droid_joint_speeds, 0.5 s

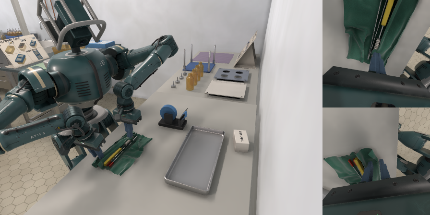R joints 73 63 -76 131 93 -81 -39, 325 -173 904, -7 27 -96, -97 -26 0, 19. L joints 111 11 -111 112 -76 67 20, 337 -12 911, 0 0 -100, -96 -26 0, 0. Torso joints 353. Base. Camera 933 -485 1440, -57 67 -48, 77 63 -5

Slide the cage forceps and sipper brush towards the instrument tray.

[0.10, -0.07, 0.01, -0.05, 0.08, -0.06, 0.04, 0.74, -0.03, 0.22, -0.01, 0.18, -0.21, -0.24, 0.04, 0.79, 0.004, 0.000, 0.000, 0.000]
